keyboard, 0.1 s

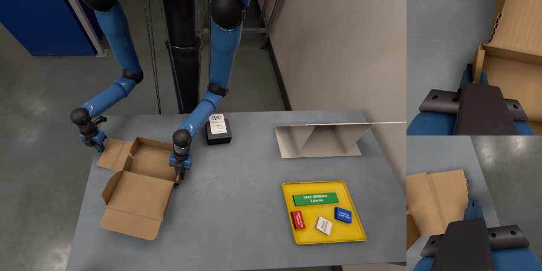R -499 872 369, -3 97 -24, -99 1 16, 2. L -93 869 238, -9 90 -42, -98 0 21, 13. Base. Camera 894, 1 89 46, 100 -2 0

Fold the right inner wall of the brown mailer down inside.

R> d1 r4 k3 e1 l2 z4 L> x9
